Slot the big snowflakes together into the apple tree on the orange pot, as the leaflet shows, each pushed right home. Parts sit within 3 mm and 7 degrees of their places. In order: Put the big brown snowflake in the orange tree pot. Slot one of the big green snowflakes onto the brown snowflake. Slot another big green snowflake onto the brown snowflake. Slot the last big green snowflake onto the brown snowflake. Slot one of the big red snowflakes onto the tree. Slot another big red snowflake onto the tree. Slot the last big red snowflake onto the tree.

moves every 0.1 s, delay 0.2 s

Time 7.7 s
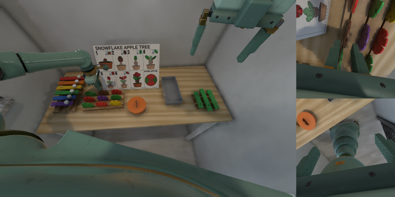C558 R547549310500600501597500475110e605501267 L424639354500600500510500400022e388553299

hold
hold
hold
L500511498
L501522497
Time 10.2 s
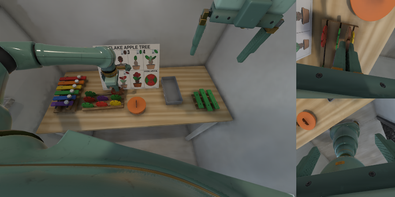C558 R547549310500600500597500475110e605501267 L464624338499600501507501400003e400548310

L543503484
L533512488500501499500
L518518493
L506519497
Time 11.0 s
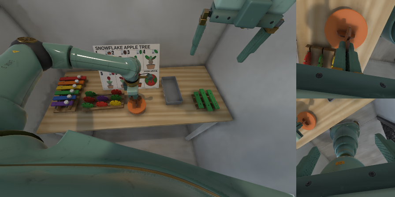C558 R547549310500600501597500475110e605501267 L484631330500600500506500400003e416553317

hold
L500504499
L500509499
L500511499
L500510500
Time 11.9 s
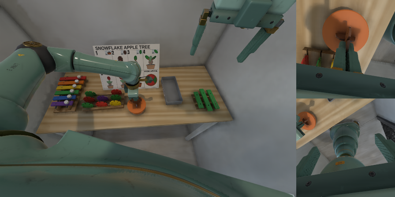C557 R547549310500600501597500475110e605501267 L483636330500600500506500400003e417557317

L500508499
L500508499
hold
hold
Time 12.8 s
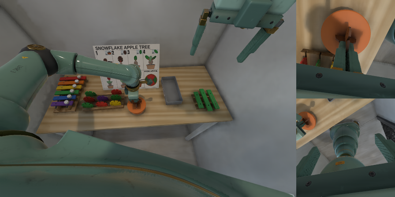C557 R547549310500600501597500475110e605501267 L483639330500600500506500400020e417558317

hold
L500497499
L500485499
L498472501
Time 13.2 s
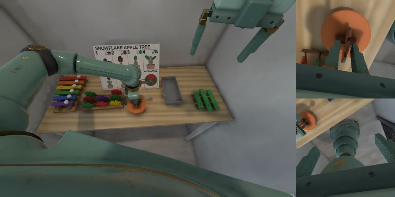C558 R547549310500600501597500475110e605501267 L484639330500600500506500400021e417558317

L483469505
L465474508
L450483511
L443492513500499500500e457489476
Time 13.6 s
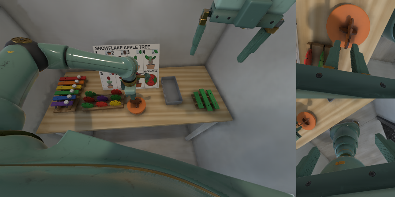C558 R547549310500600501597500475110e605501267 L476628332500600501506501400021e409551315

L439499515e459491473
L439503516
L440504516499499500500
L440504517
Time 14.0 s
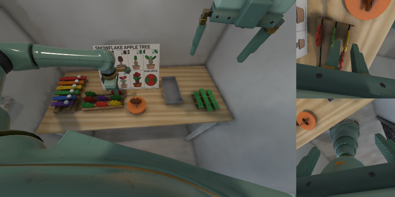C558 R547549310500600501597500475110e605501267 L452626338500600501507501400021e392548304

L441504518500499501500
L440506517
L442507515501499500500
L443509514501499500500
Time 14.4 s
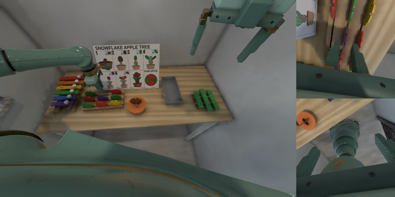C558 R547549310500600501597500475110e605501267 L427628345500600499508499400021e383548294

L451513512
L461517510
L478519506
L492519502
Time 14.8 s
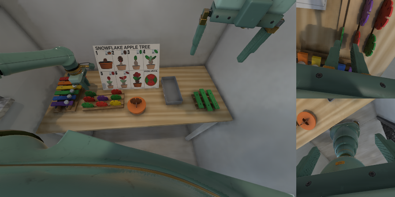C558 R547549310500600501597500475110e606501267 L405634350500600500509500400021e380549289

L499512500
hold
L500500499
hold
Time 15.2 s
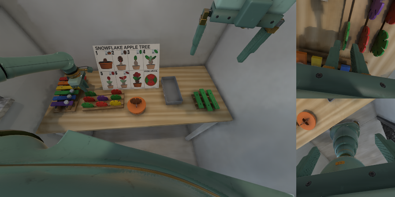C558 R547549310500600501597500475110e605501267 L403639351500600500509500400021e381551290

L500502499
L499512499
L499522499
L500525500e508507508
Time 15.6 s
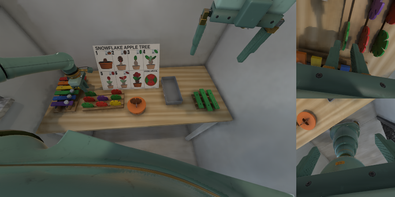C558 R547549310500600501597500475110e605501267 L403643351500600500509500400021e381551291

L500521499
L500513500
L500507499500499500478
hold
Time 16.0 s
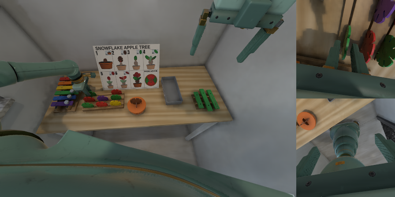C558 R547549310500600501597500475110e605501267 L403650351500600500509500400021e384555293

L500500499500500500500
hold
L500497499
L500485500
L502471500500499500500
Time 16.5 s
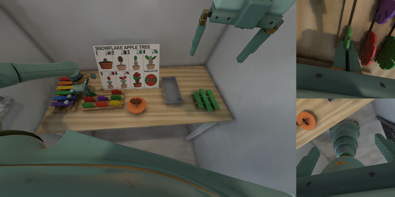C558 R547549310500600500597500475110e605501267 L403651350500600500510500400003e384555293

L513464497500493500500
L527464494500486500500
L536469492499480500500
L540474490499476500500
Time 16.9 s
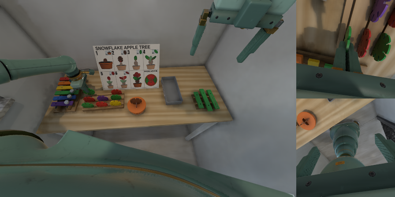C558 R547549310500600500597500475110e606501267 L406639350500600501517501401003e381550291

L544478487499475500500
L546479486500474500500
L547482487500474499500
L547486488500474499500e514494518
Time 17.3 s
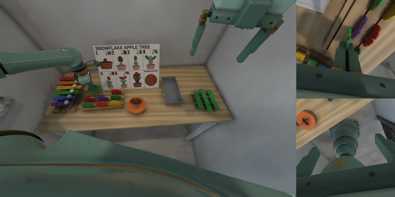C558 R547549310500600500597500475110e605501267 L424629345500600500549501413003e382547293

L547487489499474500500
L545486489499474500500
L543484488500474499500
L542484487500474499500
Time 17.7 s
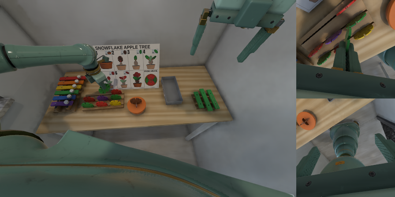C558 R547549310500600500597500475110e605501267 L443622341499600500578501437003e389544301

L543485487500474499500
L544488488500474500500
L546491488500475500500
L546493488500476499500
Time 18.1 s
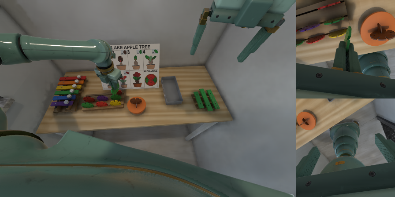C558 R547549310500600501597500475110e605501267 L461616336500600501596500471003e399541309

L543500487500481499500
L537507488500486499500
L523514492500492499500
L510516497
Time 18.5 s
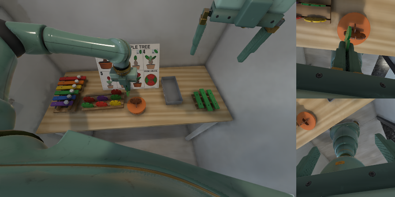C558 R547549310500600501597500475110e605501267 L482615330499600500600500504003e413540318

L502512499
hold
hold
hold
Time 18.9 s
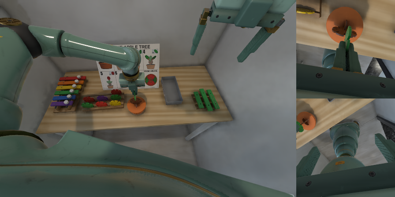C558 R547549310500600500597500475110e605501267 L484620329500600500600500506003e416543319

hold
L499501500
L498502499
L498502499499500500500
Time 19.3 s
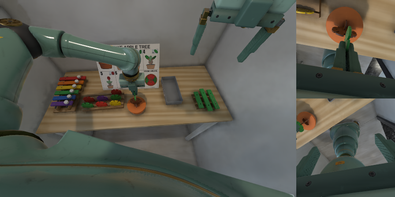C558 R547549310500600501597500475110e605501267 L484620329500600501600500506003e416543319

L499502500
hold
hold
hold
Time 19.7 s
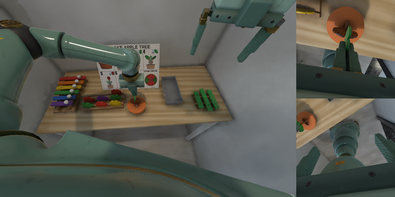C558 R547549310500600500597500475110e605501267 L484621329500600499600500506003e416544318

hold
hold
L500499499
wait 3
L499502500
L498506500
L498508500
L499508500
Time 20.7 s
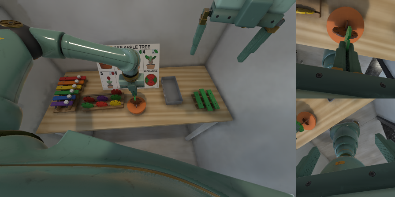C558 R547549310500600501597500475110e605501267 L484622329500600500600500506003e416544318

L500507499
L500506499
L500504499
hold
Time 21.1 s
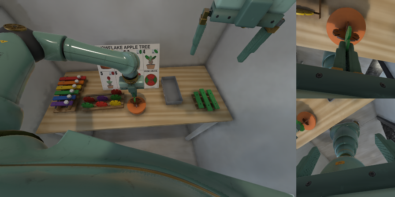C558 R547549310500600501597500475110e605501267 L483625329500600500600500506003e416546318

hold
hold
L500503499
L501506499
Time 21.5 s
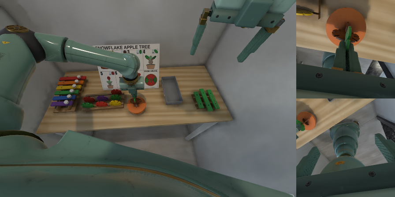C558 R547549310500600500597500475110e605501267 L483626329500600500600500506003e416546318

L501508500
L501507500
L500504500
L500503500
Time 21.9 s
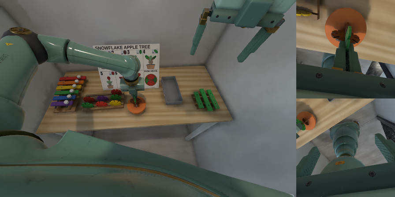C558 R547549310500600501597500475110e605501267 L484628329500600500600500506003e417548319

L500503500500500500500
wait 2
L500502500
L500500500500500500518
hold
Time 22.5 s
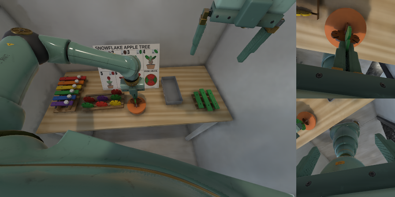C557 R547549310500600501597500475110e605501267 L484628330500600500600500506003e417548319

hold
hold
L500496500
L500483500500501500500
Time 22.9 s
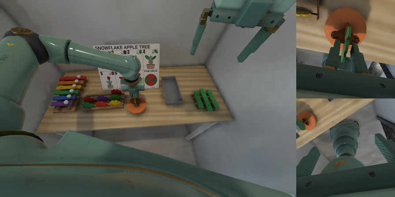C558 R547549310500600500597500475110e605501267 L484628329500600500600500506021e417548318

L499470500500504500500
L490471503500513500500
L480480508500523500500
L475493510500528500500
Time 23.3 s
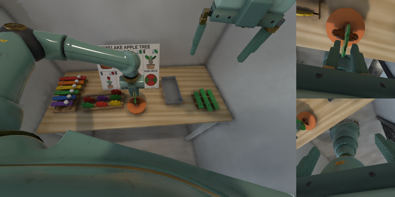C558 R547549310500600500597500475110e605501267 L483620330500600500600500501021e414543318

L474503510500530500500
L473509510500530501500
L474510510500530501500
L474512510500530500500
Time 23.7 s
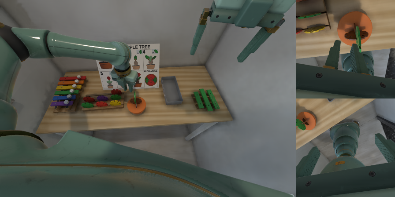C558 R547549310500600501597500475110e605501267 L473618334500600500592499461021e405544313

L475512511500530500500
L475513510501530500500
L476514509500530500500
L477514509500530500500
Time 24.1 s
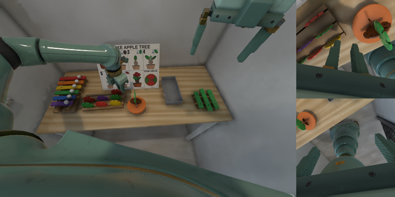C558 R547549310500600501597500475110e605501267 L462623339500600500567500426021e398548308

L478515509501530500500e492504493
L478518508501528500500
L479520507501524501500
L486522503500516501500
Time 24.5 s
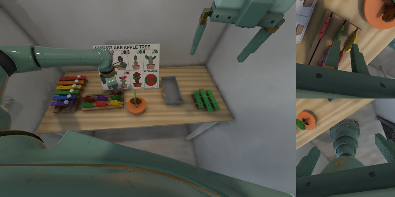C558 R547549310500600501597500475110e605501267 L452630342500600500529500404021e394551305

L494521500500507500500
L499514499
hold
L500500499501500500500
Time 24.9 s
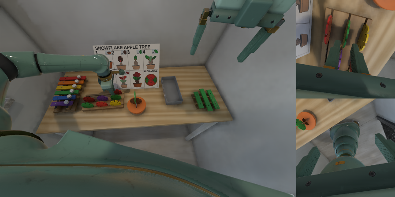C558 R547549310500600500597500475110e605501267 L447639344500600500510500400021e394555304

L500499499
hold
L500501500
L501511500
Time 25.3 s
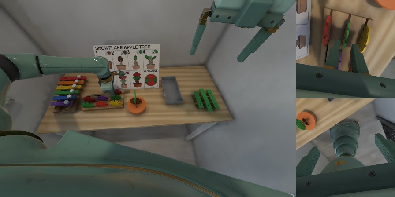C558 R547549310500600501597500475110e605501267 L447639344500600500510500400021e394555304

L501522500
L501525499
L501520500
L501513500
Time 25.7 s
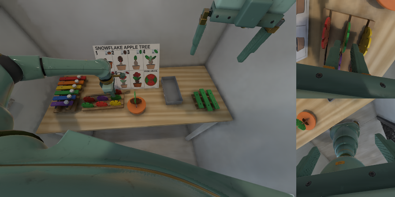C558 R547549310500600501597500475110e605501267 L448646344500600500510500400021e396558305

L501507499500500500478
L500503499
hold
hold
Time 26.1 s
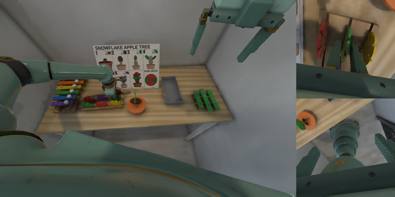C558 R547549310500600501597500475110e605501267 L448651344500600500510500400003e398560305

L500498500
L500486500500501500500
L502471500500503501500
L509463500499509504500
L517464500498516508500
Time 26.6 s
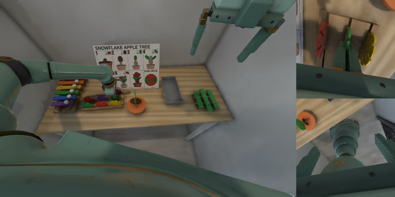C558 R547549310500600500597500475110e605501267 L448647344500600500509500400003e396558305

L525473503497522511500
L530481505496525513500
L533488505495525513500
L533491506495525512500
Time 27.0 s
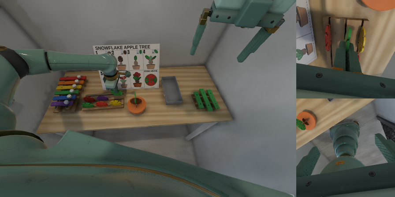C558 R547549310500600501597500475110e605501267 L456634345488599499484497401003e406554313

L533494505494525512500
L533494505493524512500
L534494505491524512500
L534493504490523512500
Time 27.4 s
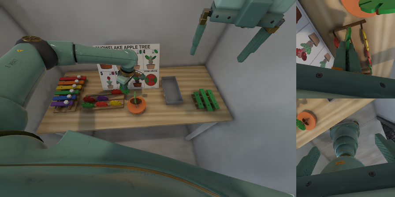C558 R547549310500600501597500475110e605501267 L470631347470595498451483414003e427553321

L534493501489523511500
L534494498488522511500
L532495493487522511500
L530495487487521511500
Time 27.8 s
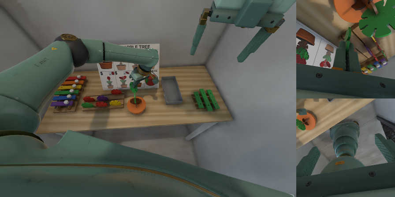C558 R547549310500600500597500475110e605501267 L484628348453588496431460440003e451555322

L526495481486521511500
L521495476485520511500
L515495471486517510500
L509496469488513508500
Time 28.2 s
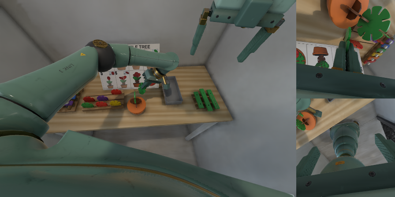C558 R547549310500600500597500475110e605501267 L496626342438578496425439473003e470557317

L501500475492508505500
L495504483
L494504492499500501500
L497501497
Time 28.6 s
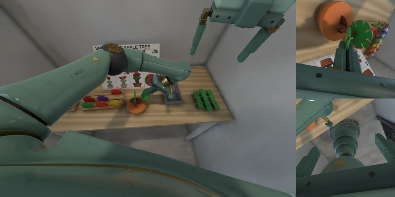C557 R547549310500600501597500475110e605501267 L499626331430571497429430495003e473557316

hold
hold
L499500500
hold
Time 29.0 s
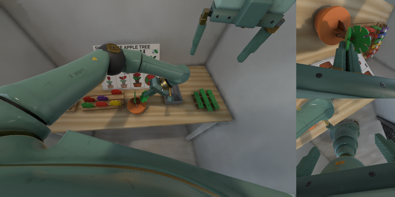C558 R547549310500600500597500475110e605501267 L498626330429571496430429495003e473557316

L498500500
hold
hold
hold
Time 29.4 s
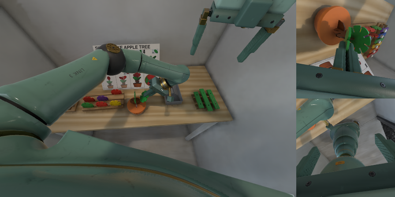C558 R547549310500600501597500475110e605501267 L497627330429571496430429495003e473557316

L496501499
L493504499
L493505500
L494505500
L494506500
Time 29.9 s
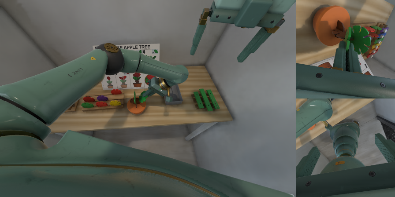C558 R547549310500600501597500475110e605501267 L496628330429571496429429495003e471557317

L494507500
L494506500
hold
hold
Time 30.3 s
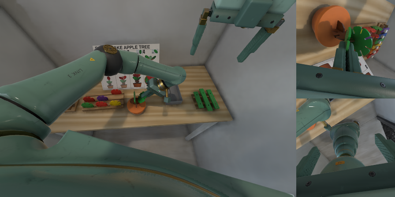C557 R547549310500600501597500475110e605501267 L494629330429571496430429495003e469559317

hold
L498501499
L496503499
L495505499
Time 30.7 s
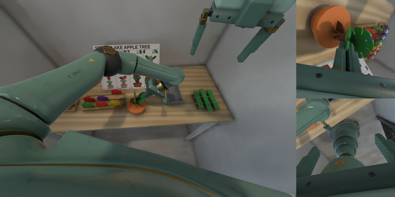C558 R547549310500600501597500475110e605501267 L493630330429571496429429495003e469559317

L495506500
L495505500
hold
hold
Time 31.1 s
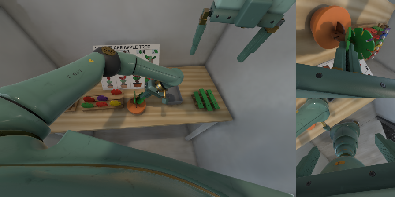C557 R547549310500600501597500475110e605501267 L492632330429571496430429495003e468560317

L500501499
L501500499500500500518
L501499499
hold
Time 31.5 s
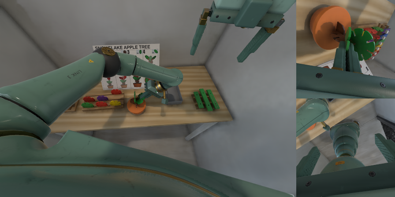C558 R547549310500600500597500475110e605501267 L492632330429570496430429495015e468560317

hold
L502498500
L511489501
L518477501501499499500
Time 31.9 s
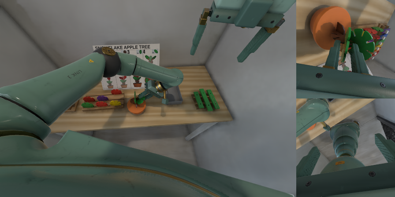C558 R547549310500600501597500475110e605501267 L493631330429571496430429495021e469560317

L508467500505495497500
L489463499509491494500
L468471499512486491500
L455483498514483490500
